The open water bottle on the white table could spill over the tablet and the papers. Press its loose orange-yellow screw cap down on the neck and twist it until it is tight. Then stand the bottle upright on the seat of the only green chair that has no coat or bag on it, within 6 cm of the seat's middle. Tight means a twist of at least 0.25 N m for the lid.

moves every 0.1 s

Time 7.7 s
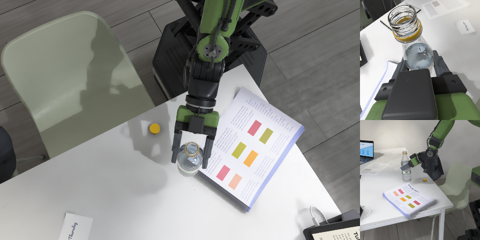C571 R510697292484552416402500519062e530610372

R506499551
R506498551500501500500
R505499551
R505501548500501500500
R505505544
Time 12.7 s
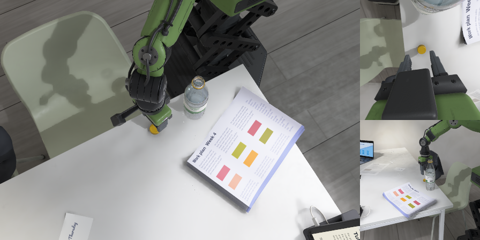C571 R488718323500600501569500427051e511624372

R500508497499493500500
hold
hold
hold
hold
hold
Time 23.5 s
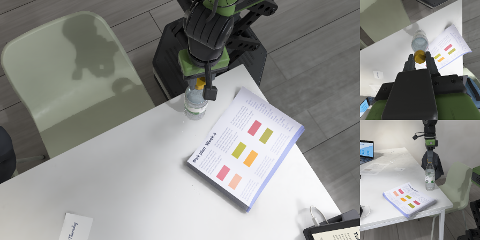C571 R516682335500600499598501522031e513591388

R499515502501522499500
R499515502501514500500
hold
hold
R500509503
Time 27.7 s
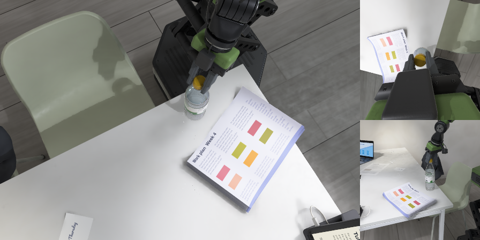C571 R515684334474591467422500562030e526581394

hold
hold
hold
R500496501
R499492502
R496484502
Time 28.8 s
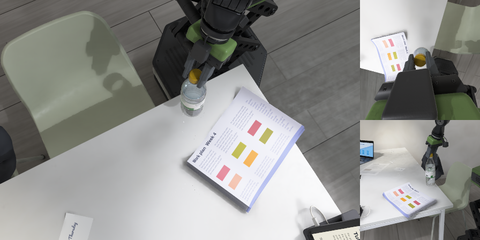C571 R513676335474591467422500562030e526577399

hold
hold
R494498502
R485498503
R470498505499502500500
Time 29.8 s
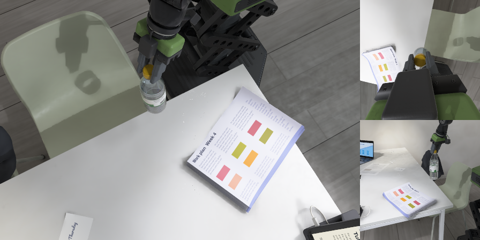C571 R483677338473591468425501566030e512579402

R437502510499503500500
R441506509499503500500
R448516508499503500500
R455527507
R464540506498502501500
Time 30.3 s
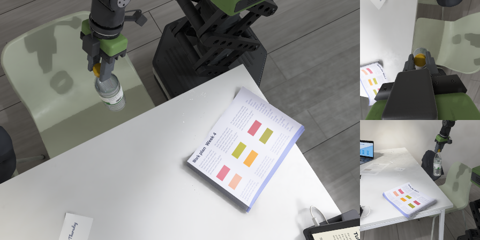C571 R454684342473591469428502569030e497588402

R470549505498502501500
R475555505499502500500
R475557505499502500500
R476557505499502500500
R476557504499502500500
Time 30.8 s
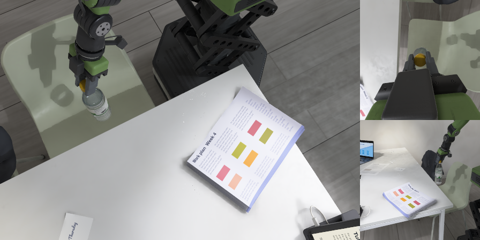C571 R439713344471590468430503572030e483611397

R479556504499502500500
R483555503
R489554503499501500500
R493552503
R498547502
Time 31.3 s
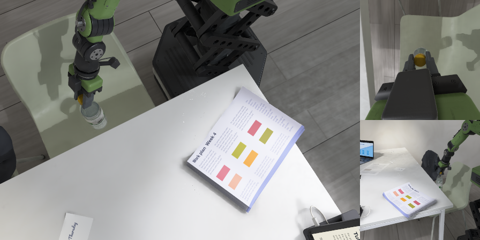C571 R430743346472591469432504573030e477640395

R500541501
R502533500
R502525500
R502516500
R502509500
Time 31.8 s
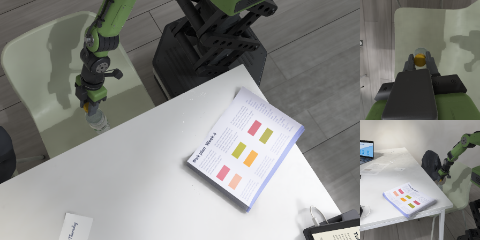C571 R430760346471591469432504573030e479658396

R501504500
R501501500
hold
hold
R501500501
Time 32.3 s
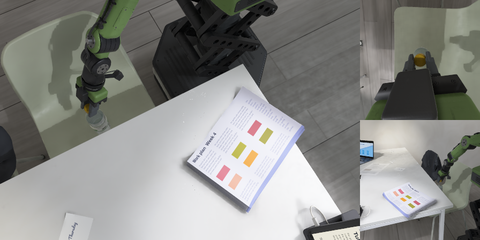C571 R430761346471590469432504573030e479660396

R501500501499501500536
hold
hold
R501500501500500501500
R501499501
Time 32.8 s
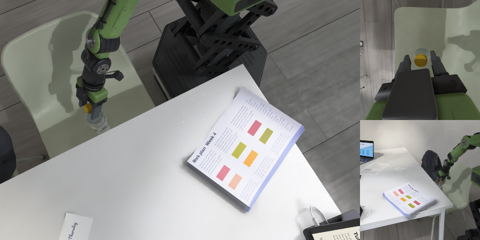C571 R430761346471590468432504574060e479660396

hold
R501497501
R501494502
R502488503
R505479506
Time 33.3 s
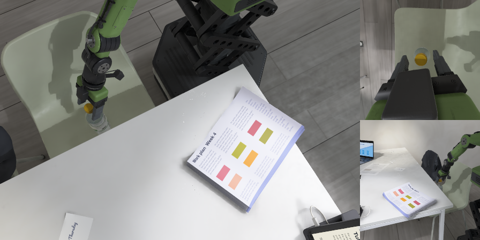C571 R431759346471590468432504574066e479657396

R508471509
R508462510
R508457510
R507456508e496455507
R506460507
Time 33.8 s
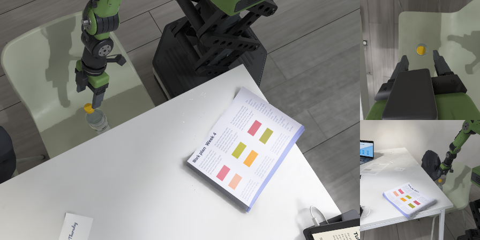C571 R434741350470590468432504574066e476634397

R504470505
R502480504
R501490502
hold
hold
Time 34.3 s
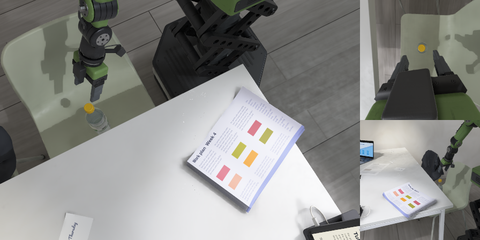C571 R435732351471590468432504574066e476625399

hold
hold
hold
hold
hold
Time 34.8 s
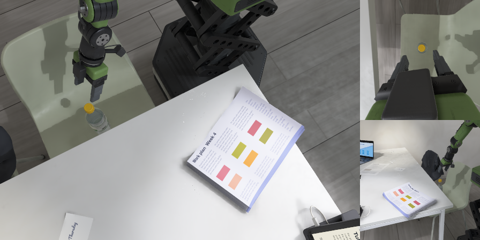C571 R435732351471590468432504574066e476625399

hold
hold
hold
hold
hold
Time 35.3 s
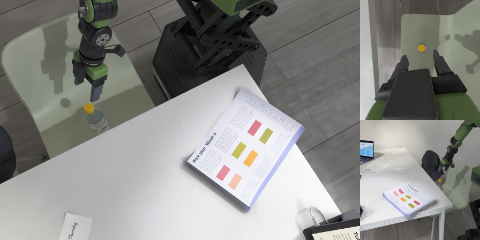C571 R435732351471590468432504574066e476625399

done
